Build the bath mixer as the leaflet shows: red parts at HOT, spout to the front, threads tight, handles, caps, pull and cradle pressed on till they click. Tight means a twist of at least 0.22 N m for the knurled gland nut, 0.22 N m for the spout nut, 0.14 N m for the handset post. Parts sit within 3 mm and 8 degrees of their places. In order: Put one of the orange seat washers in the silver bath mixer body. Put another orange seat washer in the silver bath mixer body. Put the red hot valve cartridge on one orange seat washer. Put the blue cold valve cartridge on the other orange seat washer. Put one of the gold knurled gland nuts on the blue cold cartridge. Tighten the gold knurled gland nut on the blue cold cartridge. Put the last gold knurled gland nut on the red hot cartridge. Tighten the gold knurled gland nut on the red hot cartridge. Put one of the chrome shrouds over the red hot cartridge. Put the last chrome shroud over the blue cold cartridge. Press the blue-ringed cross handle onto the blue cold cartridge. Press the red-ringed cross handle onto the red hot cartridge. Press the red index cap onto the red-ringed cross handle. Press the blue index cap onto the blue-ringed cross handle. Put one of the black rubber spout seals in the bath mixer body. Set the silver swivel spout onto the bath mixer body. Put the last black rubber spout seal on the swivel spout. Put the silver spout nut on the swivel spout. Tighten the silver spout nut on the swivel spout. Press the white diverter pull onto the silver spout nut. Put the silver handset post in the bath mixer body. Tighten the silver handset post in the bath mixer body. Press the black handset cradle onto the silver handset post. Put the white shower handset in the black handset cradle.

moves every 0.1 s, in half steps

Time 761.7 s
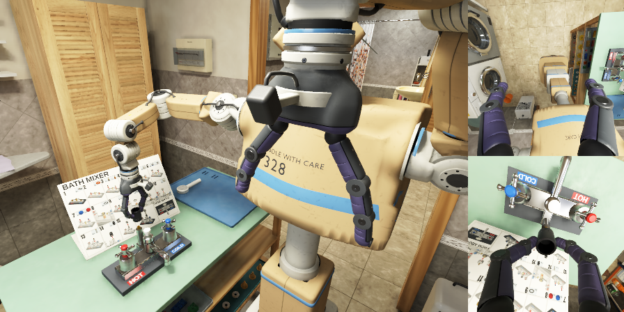C524 R414644443501600500460501408024t500480645i500520645e437555487 L519545314498600498422500563126t500575646i500426647e576488345

hold
hold
R504496500
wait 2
R504512501
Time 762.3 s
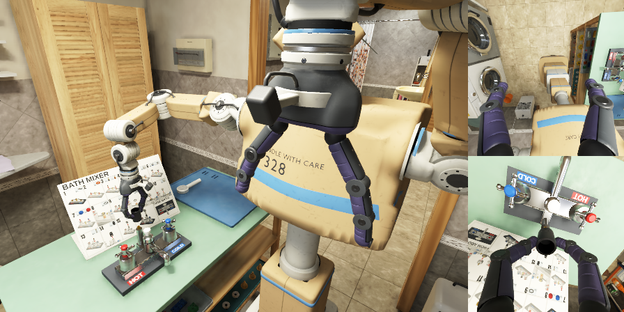C524 R414644443501600500460500408024t500480645i500520645e437555487 L519545314498600498422500563126t500575646i500426647e576488345

R504526501
R504526501
R504520501
hold
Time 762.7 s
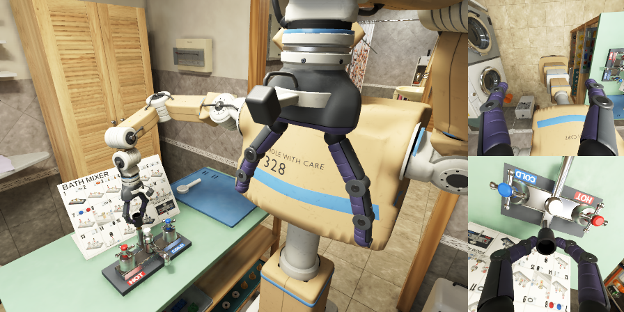C524 R414650443501600500460501408024t500480645i500520645e436558486 L519545314498600498422500563126t500575646i500426647e576488345

hold
R502496502
hold
L504498501
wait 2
R504496500
hold
R504498500t500525489i500461478
